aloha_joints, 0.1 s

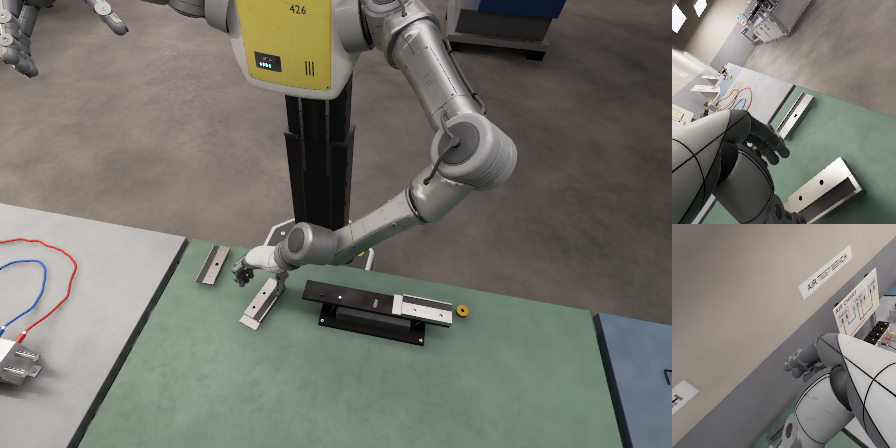R joints 104 69 -53 121 -109 92 -31, 561 -103 1510, 58 62 -53, 65 -75 -17, 104, tips 9 -10 133, 25 112 135, 7 113 135, -11 113 131. L joints 76 48 -119 103 -2 2 49, 533 58 939, 23 -9 -97, 17 98 -5, 66, tips 12 -10 134, 25 -92 135, 6 -92 135, -11 -92 131. Torso joints 890. Camera 911 333 1727, -60 -16 -79, -27 96 2
[1.326, 0.830, -2.083, 1.791, -0.043, 0.040, 0.862, 0.63, 0.012, -0.010, 0.134, 0.025, -0.092, 0.135, 0.006, -0.092, 0.135, -0.011, -0.092, 0.131, 1.810, 1.196, -0.922, 2.106, -1.900, 1.600, -0.540, 1.00, 0.009, -0.010, 0.133, 0.025, 0.112, 0.135, 0.007, 0.113, 0.135, -0.011, 0.113, 0.131, 0.890]

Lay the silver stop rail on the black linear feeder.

[1.342, 0.784, -2.120, 1.724, -0.036, 0.111, 0.843, 0.64, 0.012, -0.010, 0.134, 0.025, -0.092, 0.135, 0.006, -0.093, 0.135, -0.011, -0.093, 0.131, 1.811, 1.196, -0.921, 2.108, -1.899, 1.600, -0.539, 1.00, 0.009, -0.010, 0.133, 0.025, 0.112, 0.135, 0.007, 0.113, 0.135, -0.011, 0.113, 0.131, 0.890]
